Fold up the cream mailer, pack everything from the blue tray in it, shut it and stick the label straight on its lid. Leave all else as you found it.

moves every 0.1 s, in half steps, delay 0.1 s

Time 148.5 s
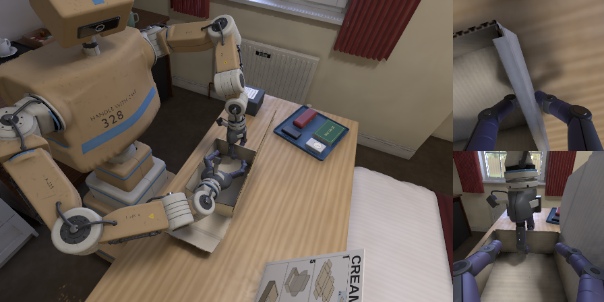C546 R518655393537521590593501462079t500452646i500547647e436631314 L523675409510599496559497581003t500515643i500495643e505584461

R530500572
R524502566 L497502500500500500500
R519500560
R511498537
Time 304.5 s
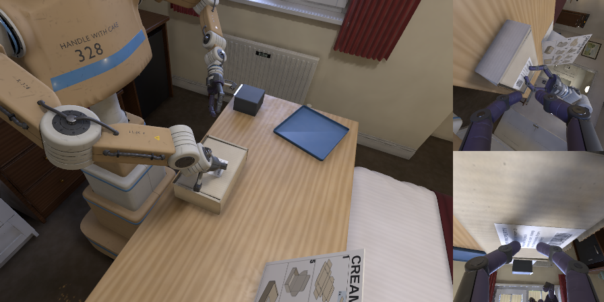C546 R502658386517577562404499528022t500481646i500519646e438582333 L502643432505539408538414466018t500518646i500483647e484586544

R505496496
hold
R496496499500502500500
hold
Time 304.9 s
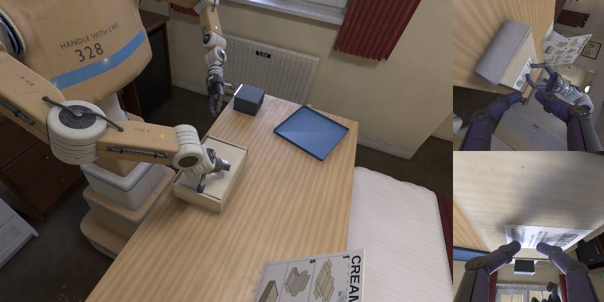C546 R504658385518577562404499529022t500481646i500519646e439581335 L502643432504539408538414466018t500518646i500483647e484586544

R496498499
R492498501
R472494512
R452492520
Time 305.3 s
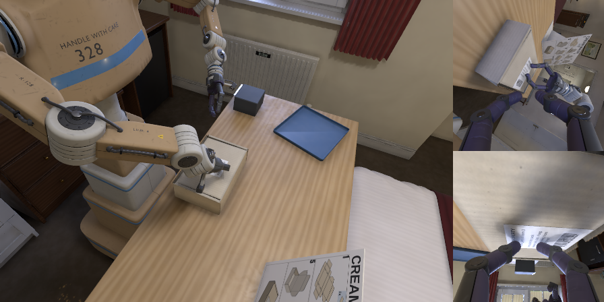C546 R503658385518577562404499529022t500481646i500519646e439581335 L502643432504539408538414466018t500518646i500483647e484586544

R444494524501498498500
R445502522
R462508515
R480512508
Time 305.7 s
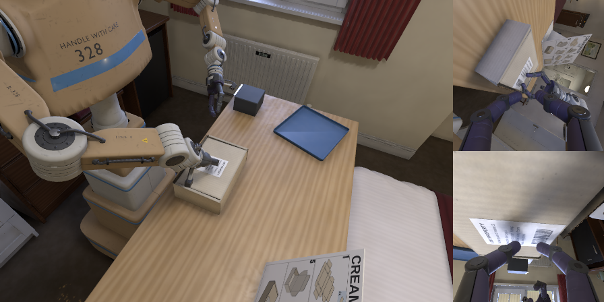C546 R492658390518577562404500529022t500480646i500519646e431585326 L502643432504539408538414466018t500518646i500483647e484586544

R493510500500500500500
R497510498t500499500
R502510494
R508508489t500498501 L497498498
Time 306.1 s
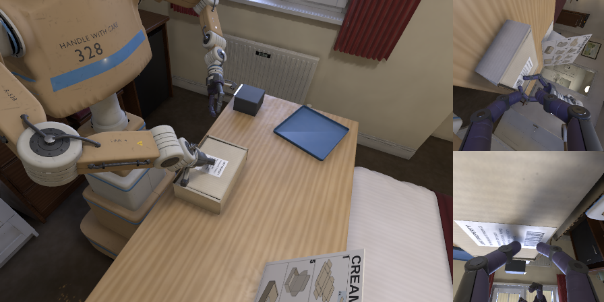C546 R492659390519576562404501529021t500482645i500519646e431586326 L502643432505539408538414466018t500518646i500483647e484586544

R516508484
R519508484t500496502i500499500
Rt500495502
R504508491t500493503i500497500
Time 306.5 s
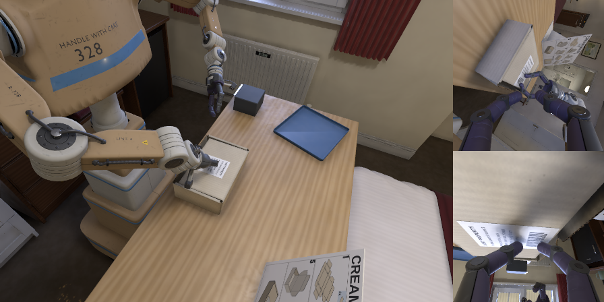C546 R495659389518576563404500528021t500484645i500522647e433585328 L502643432505539408538414466018t500518646i500483647e484586544

Rt500492503
Ri500496500
R496508495t500491503
R490510497t500490503i500495499
R482508502t500489503
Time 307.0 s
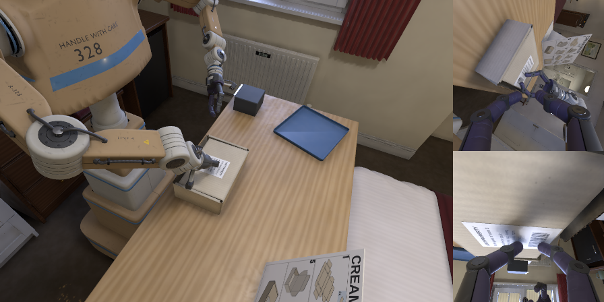C546 R495659389518576562404500528021t500483645i500521647e433585328 L502643432504539408538414466018t500518646i500483647e484586544

R480504501
R486498500i500501500
R498490496
R514484490t500498501
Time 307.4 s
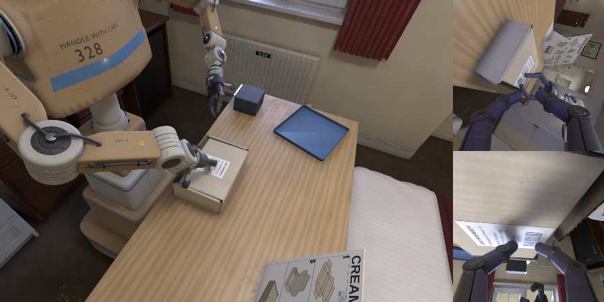C546 R493659389518576562404500529026t500475647i500518646e431585326 L502643432504539408538414466018t500518646i500483647e484586544

R540484482t500502500
R559492476t500506498
R552502478t500506498i500501500
R531508488
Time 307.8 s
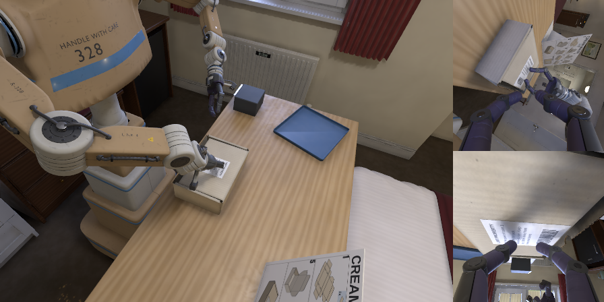C546 R502657385518576562404499528025t500477647i500519646e438581334 L502643432505539408538414466018t500518646i500483647e484586544

R509508494
R496506499
R482504504
R470504511
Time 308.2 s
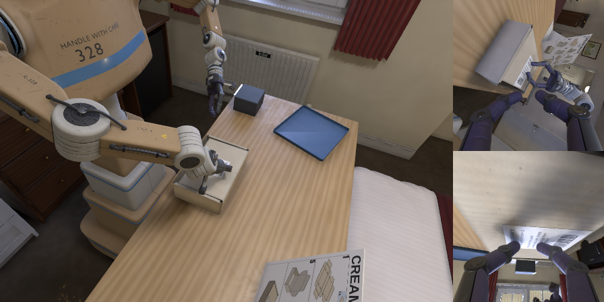C546 R505659384518576562404500528024t500479646i500519646e439582336 L502643432504539408538414466018t500518646i500483647e484586544

R464504513t500502500
R461504514
R461504514
R465502512
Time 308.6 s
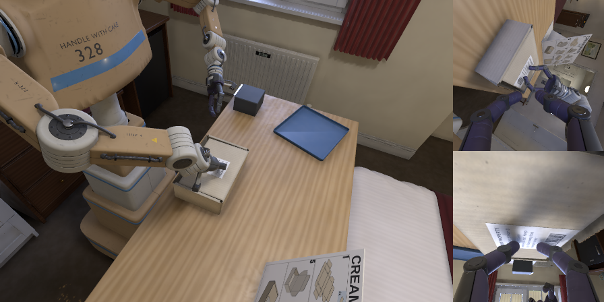C546 R499659387519576562404501529024t500479646i500519646e434584329 L502643432504539408538414466018t500518646i500483647e484586544

R474494506t500503499
R480482498
R484464481t500501500
R485454470t500499500
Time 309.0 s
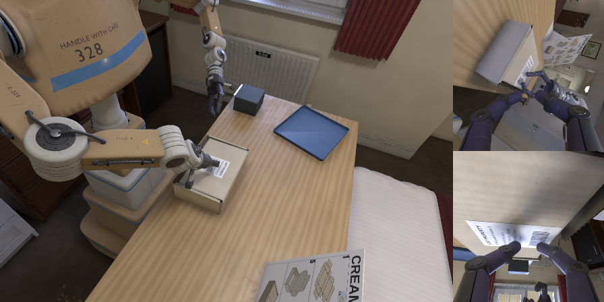C546 R495657387518577561404500529022t500481645i500519646e431583325 L502643432504539408538414466018t500518646i500483647e484586544

R488466475
Rt500499500
hold
hold
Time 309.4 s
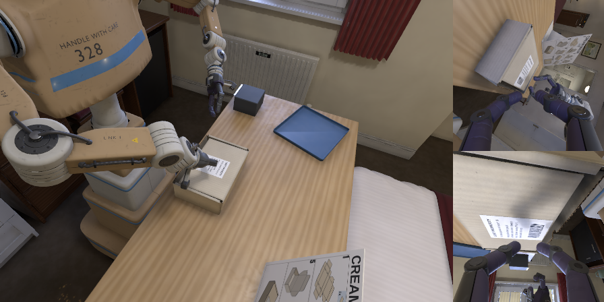C546 R493652383518577562404500529023t500480646i500519646e430581322 L502643432504539408538414466018t500518646i500483647e484586544

R530504502
R559512503500500503500
R565520505
R551524504
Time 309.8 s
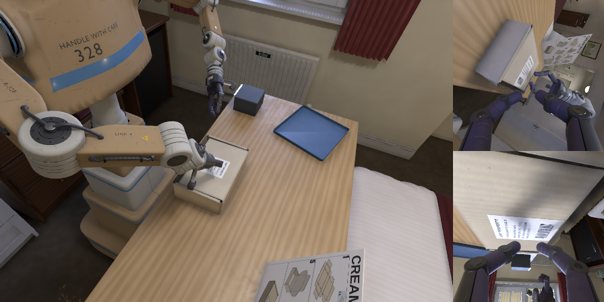C546 R501654384517576562404498528023t500480646i500519646e439580333 L502643432505539408538414466018t500518646i500483647e484586544

R528526502
R510522500
R498516499
R492510501
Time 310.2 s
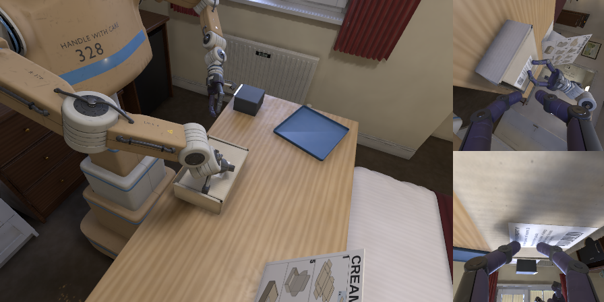C546 R507659384517576562404498528021t500482645i500519646e443581343 L502643432504539408538414466018t500518646i500483647e484586544

R482510504t500498501
R474510509
R469512512
R466512513500500503500t500501501
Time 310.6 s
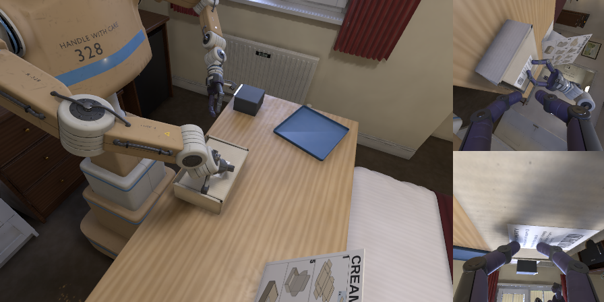C546 R506659385519576562404500529025t500479646i500519646e441581339 L502643432504539408538414466018t500518646i500483647e484586544

R466512513
R469514510t500504500
R475514507t500506500
Rt500508499
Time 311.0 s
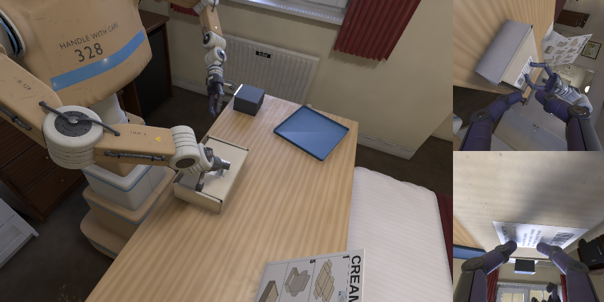C546 R503659387520576562404501529029t500474647i500519646e437584333 L502643432504539408538414466018t500518646i500483647e484586544

R483514503t500509499
Rt500510498
Rt500510498
Rt500509498
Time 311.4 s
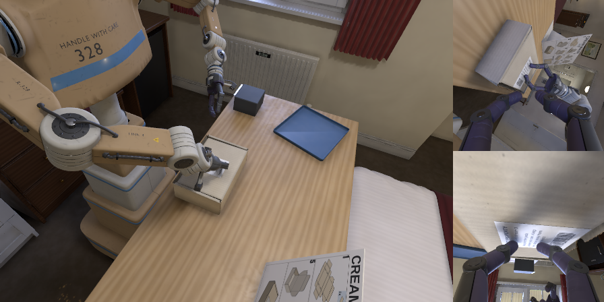C546 R502659387520576562404501529025t500478647i500519646e437584333 L502643432505539408538414466018t500518646i500483647e484586544

hold
R484510501t500501499i500506500 L497496500t500506500i500494500
R488498499t500487500i500518500 L497492505t500518500i500482500
R491478496t500473500i500529500 L494486508t500528500i500471500
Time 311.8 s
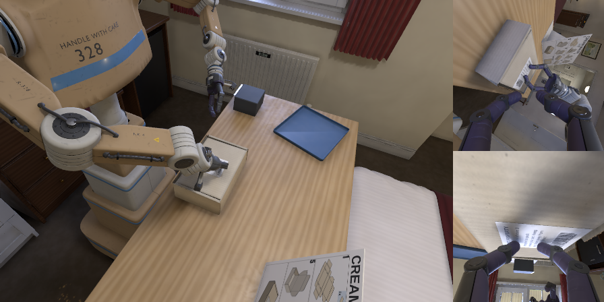C546 R502659387519576562404500529031t500477646i500525647e437584333 L502643432505539408538414466030t500524646i500478647e483586545

R486448488t500458500i500537500 L492484511t500535500i500464500
R472428478500504503500t500462499i500535500 L494484513t500533500i500464500
R450432457500510500500t500478499 L494484513i500473499
R432448437500516500500t500490499i500512499 L494486513t500512500
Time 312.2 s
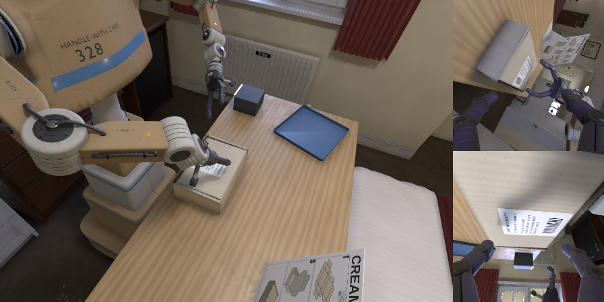C546 R497647382520577561405499532116t500433646i500565647e431579323 L501640435505539408538414466111t500564647i500436648e482583547

R424458424502520501500t500496500 L494486513t500507499
R423460421502520501500t500497500e405484423 L494486513t500505499
R421464417502520501500 L496486517
R421466415502520501500t500501500 L494484515t500499500
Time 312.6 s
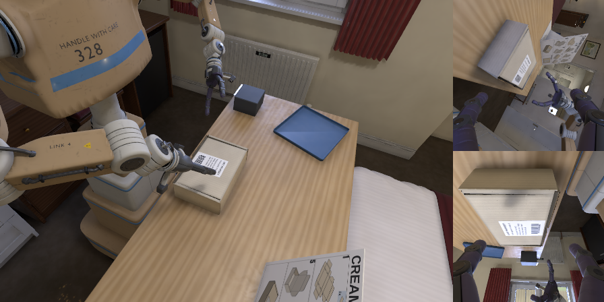C546 R482639366529577557411500546124t500429646i500569647e411577306 L500637438505539408538414466124t500571646i500431647e481580550

R421466417502520501500 L494484513t500499500
R423466421502520501500 L494486513
R428468425502520501500 L494486515
R430472426502520501500 L494484515
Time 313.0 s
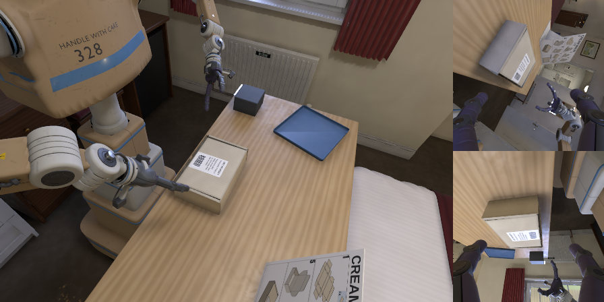C546 R467633349538577552420499559123t500430646i500569647e388572297 L499635441505539408538414466123t500570646i500431647e479577552

R441476438502516501500 L494484515
R451478451500512500500 L496486517
R472486473500506500500
L499496504
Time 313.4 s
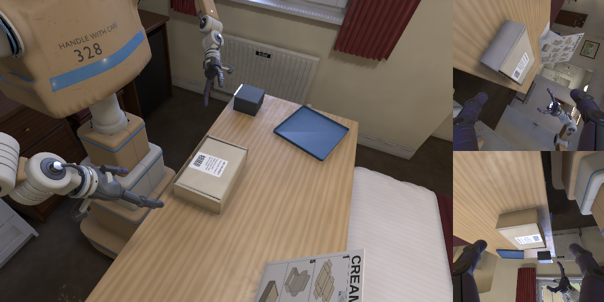C546 R457629338542577548425499567123t500430646i500569647e374568296 L499632444505539408538414466123t500570646i500431647e477574554

hold
L499498502
hold
hold
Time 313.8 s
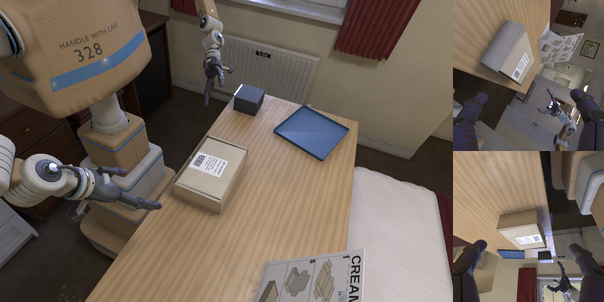C546 R458629338542577549425499566123t500430646i500569647e374568296 L499632444505539408538414466123t500570646i500431647e477574554

L496498502
R499496502 L498498503
hold
hold
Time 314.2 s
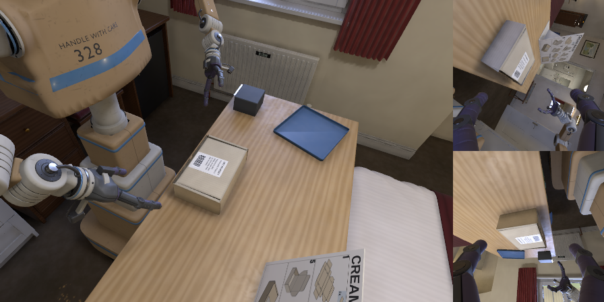C546 R458629338542577549425499566123t500430646i500569647e374568296 L499632444504539408538414466123t500570646i500431647e477574554

R499498502
hold
hold
hold
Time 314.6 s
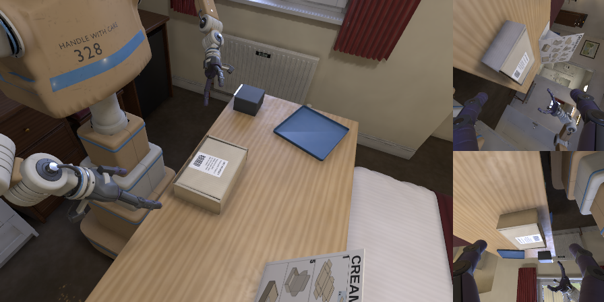C546 R458629339542577549425499566123t500430646i500569647e374568296 L499632444505539408538414466123t500570646i500431647e477574554

hold
hold
hold
hold
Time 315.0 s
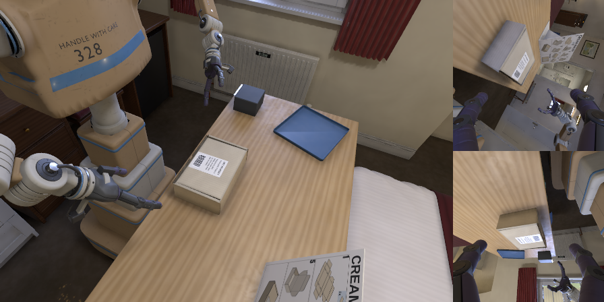C546 R458629339542577549425499566123t500430646i500569647e374568296 L499632444505539408538414466123t500570646i500431647e477574554

done
